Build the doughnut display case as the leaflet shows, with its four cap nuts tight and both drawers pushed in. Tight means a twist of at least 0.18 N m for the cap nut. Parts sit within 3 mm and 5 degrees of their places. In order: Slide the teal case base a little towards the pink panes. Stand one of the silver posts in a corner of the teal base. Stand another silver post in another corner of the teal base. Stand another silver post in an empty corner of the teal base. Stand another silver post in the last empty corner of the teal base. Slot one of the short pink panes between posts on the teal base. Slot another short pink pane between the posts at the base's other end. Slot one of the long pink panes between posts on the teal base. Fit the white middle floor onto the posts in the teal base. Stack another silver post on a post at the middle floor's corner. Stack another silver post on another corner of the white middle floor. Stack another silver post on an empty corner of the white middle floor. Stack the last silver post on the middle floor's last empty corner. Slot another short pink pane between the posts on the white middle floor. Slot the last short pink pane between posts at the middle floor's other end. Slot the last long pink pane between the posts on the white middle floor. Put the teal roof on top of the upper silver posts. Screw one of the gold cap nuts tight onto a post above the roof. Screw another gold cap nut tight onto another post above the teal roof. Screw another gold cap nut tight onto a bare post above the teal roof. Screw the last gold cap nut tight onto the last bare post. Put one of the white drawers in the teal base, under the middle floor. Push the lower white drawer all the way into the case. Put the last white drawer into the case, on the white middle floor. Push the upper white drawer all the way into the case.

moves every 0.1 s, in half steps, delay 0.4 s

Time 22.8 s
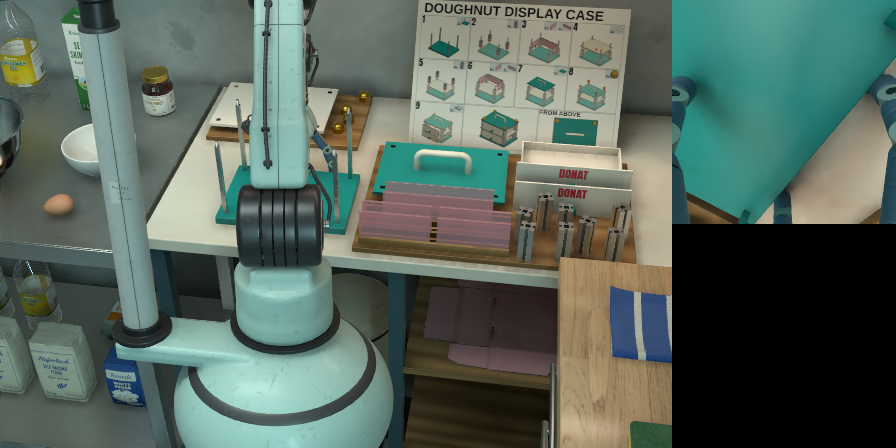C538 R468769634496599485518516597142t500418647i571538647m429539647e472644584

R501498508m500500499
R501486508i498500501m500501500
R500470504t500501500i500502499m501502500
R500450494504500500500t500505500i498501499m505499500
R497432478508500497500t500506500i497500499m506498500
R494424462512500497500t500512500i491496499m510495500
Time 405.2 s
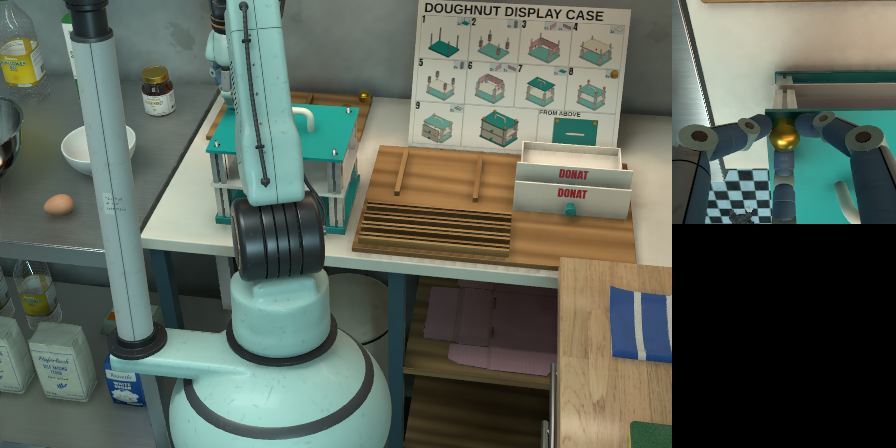C538 R443729642500600502575501434025t500479646i518509646m483510646e462632563

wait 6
R500500500500494500500
R500500500500472500500
R500500500500450500500
R500500500500440500500
R500500502500438500500
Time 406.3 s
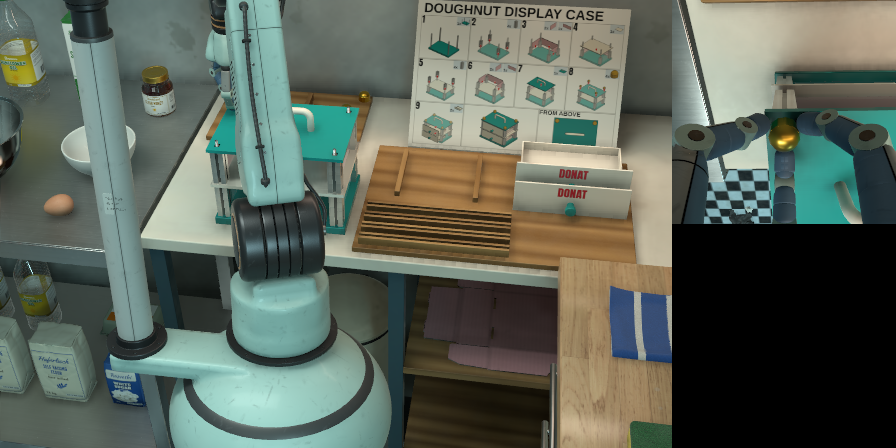C538 R443729642500600502576501435027t500478646i519510646m482511646e462632563

R502500502500438500500
R502500500502446500500
R500500500502466500500i500501500m499500500
hold
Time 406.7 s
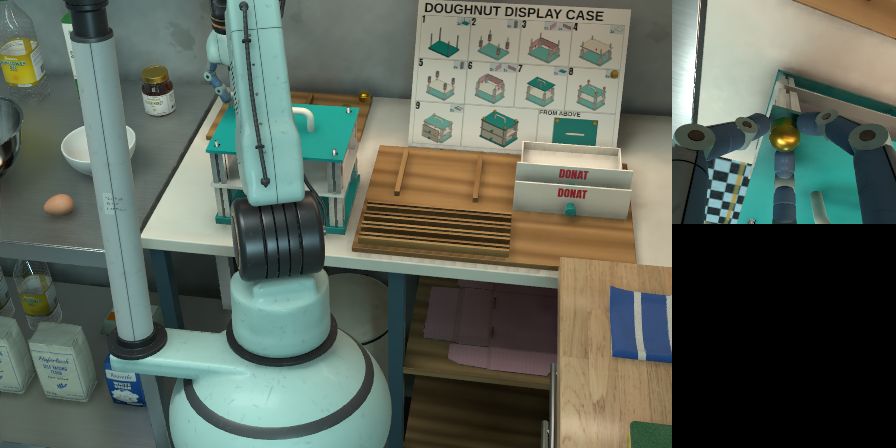C538 R443729642499600502596501472027t500478646i520510646m482511646e462632563

hold
hold
hold
hold
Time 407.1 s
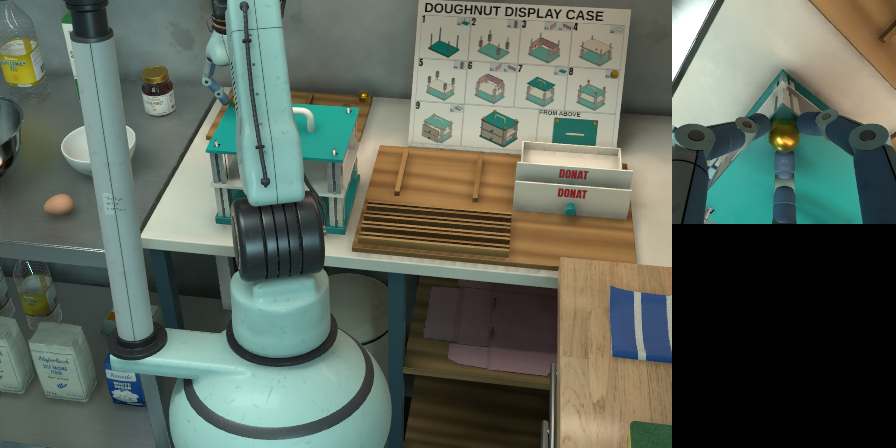C538 R443729642499600502600501498027t500478646i519510646m482511646e462632563

hold
Rt500504501i496499501m502498501
hold
Rt500505500i496498500m503498501
Rt500500499i495497499m504498500
Rt500503499i497498499m501499499
R500502500t500506498i494496497m505497497
